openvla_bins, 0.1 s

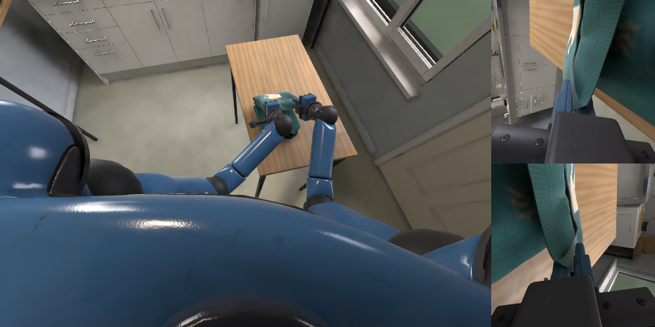R 230 -279 799, -23 -52 82, -17 -81 -56, 8. L 92 -250 786, -14 -54 83, 10 83 56, 8. Base. Camera 1620, 0 -36 -93

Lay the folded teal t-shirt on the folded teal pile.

129 135 131 133 128 128 17 130 136 131 131 127 129 12 128 128 128
